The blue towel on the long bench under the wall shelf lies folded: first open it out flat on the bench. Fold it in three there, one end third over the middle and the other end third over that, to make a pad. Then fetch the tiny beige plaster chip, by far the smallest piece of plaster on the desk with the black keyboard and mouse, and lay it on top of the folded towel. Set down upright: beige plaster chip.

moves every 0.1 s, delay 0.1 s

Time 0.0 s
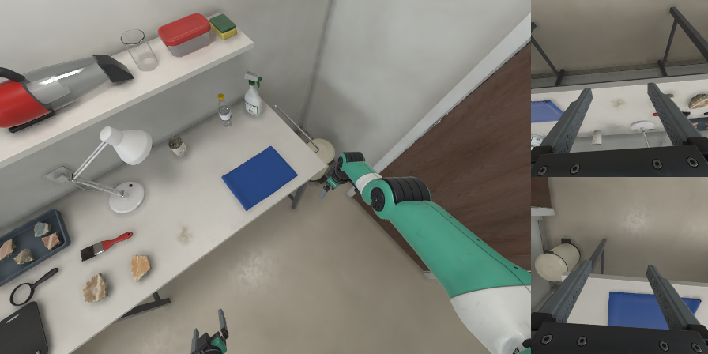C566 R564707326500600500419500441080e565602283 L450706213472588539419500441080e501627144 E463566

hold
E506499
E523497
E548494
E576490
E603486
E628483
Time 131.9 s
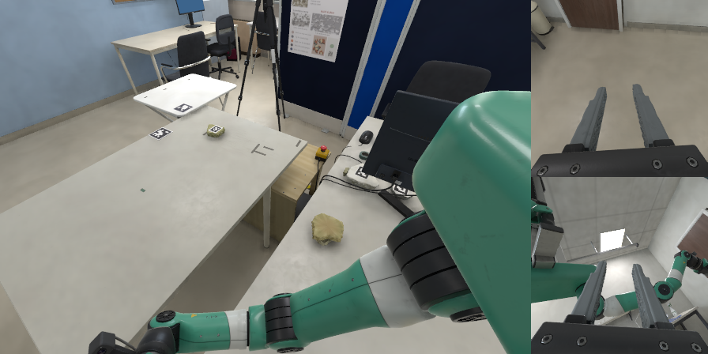C546 R459578232514421440445544429036e508625271 L434595043474565428406500534037e489581125 E414545

R533502631455512500500
R543511632455515503500
R554520631455517507500
R565525628456519513500
R575528624459521523500
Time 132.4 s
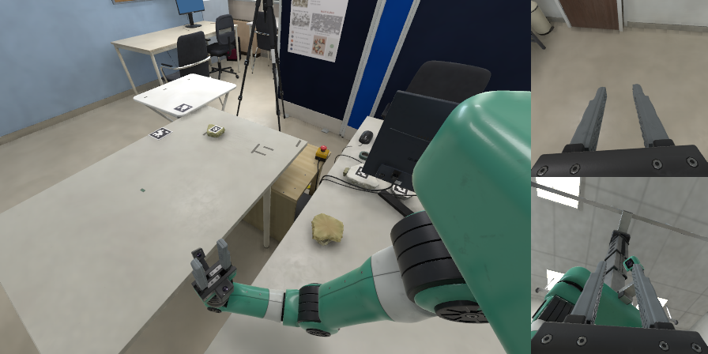C546 R479582292512401502427490432036e526634279 L434595043474565428406500534037e489581125 E414545

R579529618464520532500
R575531612471515539500
R570534606480505542500
R566538598490498544500
R565543588498495546500
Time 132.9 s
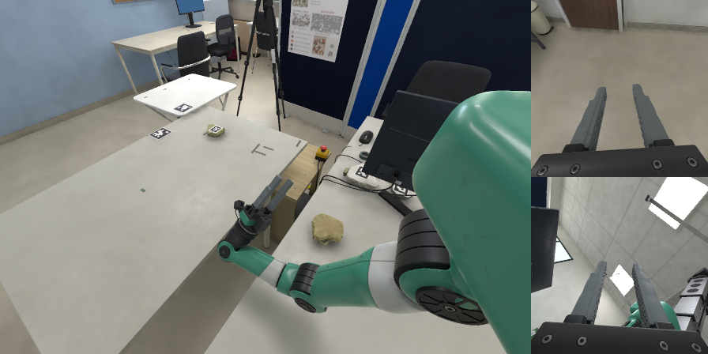C546 R514596345563431535440428465036e525632289 L434595043474565428406500534037e489581125 E414545

R564546577505496547500
R564549565510500547500
R563550554515504546500
R560549543519509545500
R555548534522513543500
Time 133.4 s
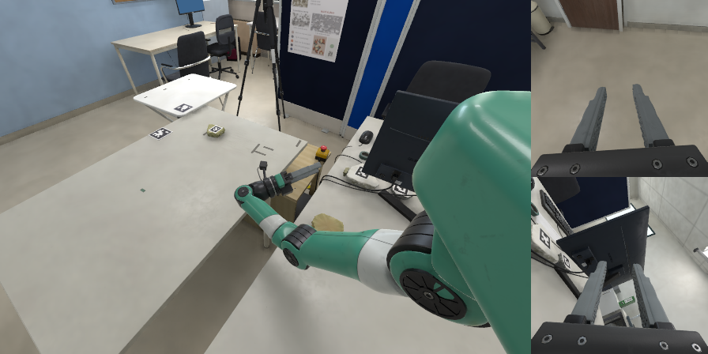C546 R545618376594484529500412452036e521622310 L434595043474565428406500534037e489581125 E414545

R550545526523517541500
R544542519525520538500
R539538514525523535500
R533534510525526532500
R528529508524527530500
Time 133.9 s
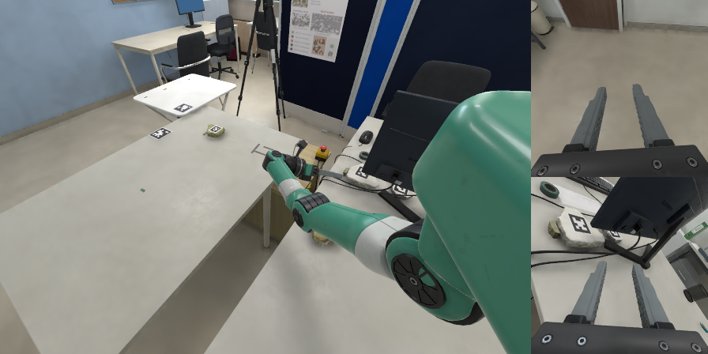C546 R567638386593537503523448418036e528611328 L434595043474565428406500534037e489581125 E414545

R523524506523528527500
R518520504521529524500
R515516503519529522500
R512512503517528520500
R510508503515527517500
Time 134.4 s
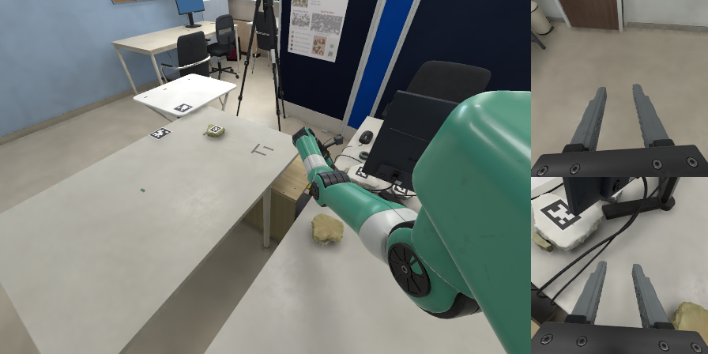C546 R577648388568572485493485401036e540601339 L434595043474565428406500534037e489581125 E414545

R508505503513525515500
R506503503511524514500
R505501503510521512500
R504499503508519510500
R503499503506516508500
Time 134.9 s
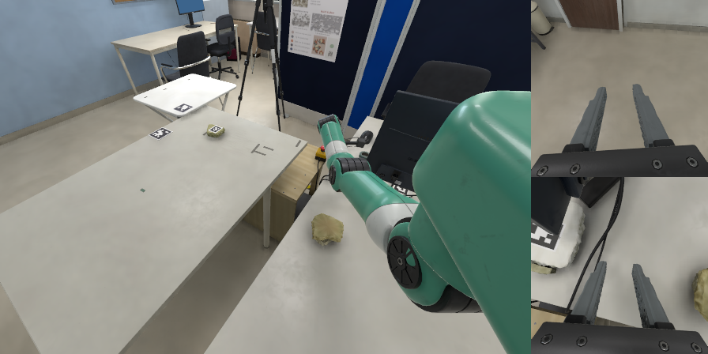C546 R580650389542588479457499410036e551594343 L434595043474565428406500534037e489581125 E414545

R503498502505513507500
R502498502504510506500
R501499501503508504500
hold
R500499501501502501500
